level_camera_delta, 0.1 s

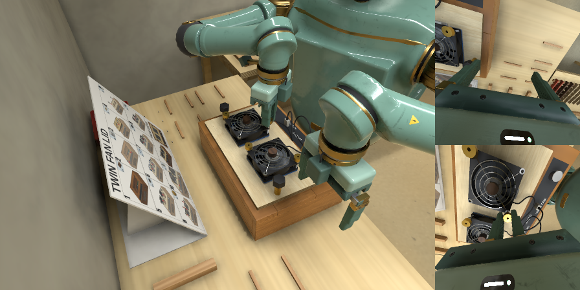R 99 487 565, 0 100 0, 58 0 81, 17. L 166 458 306, 0 100 0, 40 0 -92, 110. Base. Camera 660, -5 71 70, 100 6 0

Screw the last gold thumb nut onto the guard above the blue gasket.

R500505500500500500483 L500500500 B500500500
